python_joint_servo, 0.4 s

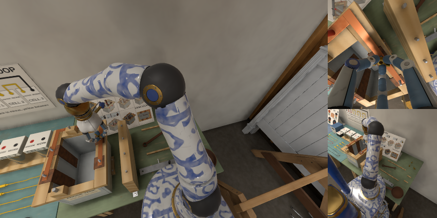R joints -15 27 38 94 -18 65 -149, 405 320 237, 0 0 -100, -90 -44 0, 10, tips 0 -15 146, 9 5 146, -12 7 146. Torso joints 529. Base. Camera 16 128 772, 64 -19 -74, -29 -96 0
arm.servo_j([-0.254, 0.478, 0.664, 1.644, -0.322, 1.130, -2.599])
arm.gripper.move(0.010)
arm.move_thumb(0.000, -0.015, 0.146)
arm.move_index(0.009, 0.005, 0.146)
arm.move_middle(-0.012, 0.007, 0.146)
torso.move(0.529)
base.move(0.000, 0.000, 0.000)

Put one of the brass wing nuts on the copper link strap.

arm.servo_j([-0.257, 0.486, 0.661, 1.654, -0.329, 1.114, -2.594])
arm.gripper.move(0.000)
arm.move_thumb(0.000, -0.002, 0.139)
arm.move_index(-0.002, -0.003, 0.139)
arm.move_middle(0.003, -0.005, 0.136)
